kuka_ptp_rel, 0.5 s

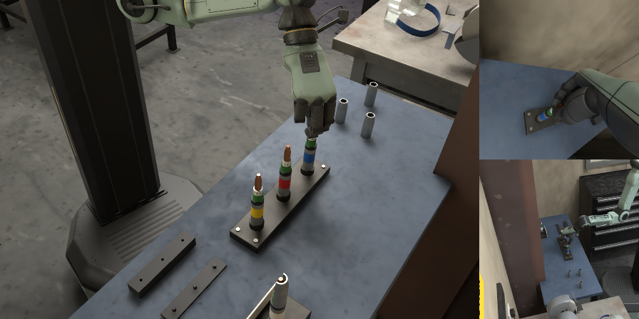R joints -31 11 96 -30 -86 55, 585 202 153, 1 1 -100, 90 -44 0, 1, tips 20 47 148, 31 67 149, 8 68 148, -13 51 67. Torso joints 844. Base. Camera 1077 -351 767, -57 43 -70, 60 80 0

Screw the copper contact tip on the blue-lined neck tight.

PTP_REL {A1 -2.79, A2 12.97, A3 -19.25, A4 -5.80, A5 -21.24, A6 40.51}
GRIP(0.0)
SET_thumb({thumb_x -1.2, thumb_y -2.4, thumb_z 0.7})
SET_index({index_x 0.3, index_y 1.8, index_z 0.8})
SET_middle({middle_x 0.0, middle_y 1.1, middle_z 0.9})
